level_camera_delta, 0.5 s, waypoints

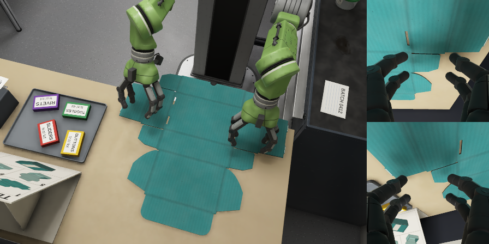R -111 775 458, -11 88 -46, 86 -15 -49, 64, tips 18 -40 147, 18 40 147, -18 39 147, -18 -39 147. L 201 787 357, -7 96 -28, 96 0 -27, 66, tips 19 42 147, 18 -40 147, -18 -41 147, -18 40 147. Base. Camera 841, 2 88 47, 100 -2 0

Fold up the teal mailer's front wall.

R548487536495536477505t500498500i500503500m500503500r500497500 L425504549528501493533t500515499i500483499m500483499r500518499 B500500500
